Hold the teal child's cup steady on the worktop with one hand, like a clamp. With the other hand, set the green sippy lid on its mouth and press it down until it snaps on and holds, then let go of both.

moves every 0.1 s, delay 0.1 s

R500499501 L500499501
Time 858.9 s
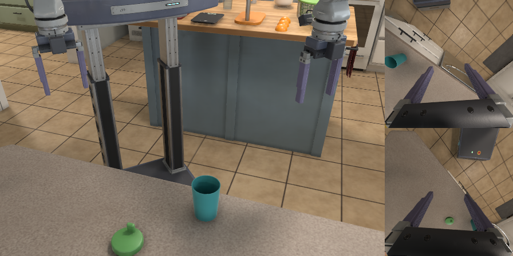C533 R416596444500600500590500543080e415533469 L567596432500600500590500543080e556533455

R502499498499502499500 L498499499499498501500
R504499495498506498500 L495499498498495502500
R507499490497512496500 L490499495496492503500
R510498486496516494500 L486498494494488505500
R513497481495521491500 L481497491493484507500
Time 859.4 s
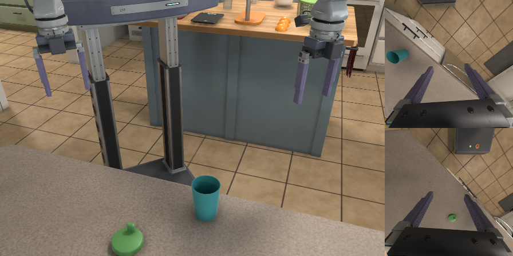C533 R419596440505600496595496530080e414533468 L563596430496600495585506553080e555533456

R515496477494526488500 L479496489492480509500
R517494474495529486500 L476494488491478511500
R519492472496530485500 L475492488491477513500
R519491472497529484500 L475491488492478514500
R517489473498529483500 L476489488493478515500
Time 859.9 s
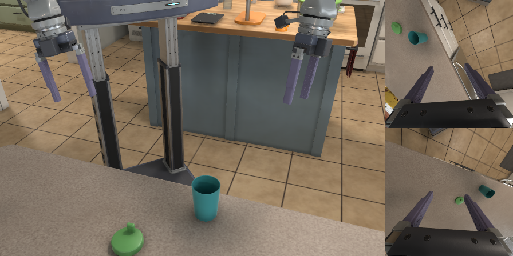C533 R428593427523596482595474482080e413533464 L551593424482596476556530578080e552533462

R516488474499528482500 L476488489494479515500
R515486474500528481500 L476486489494479516500
R515484475501527480500 L476484489495480517500
R515483475502527479500 L476483490495480518500
R514482476503526479500 L477482491496481519500
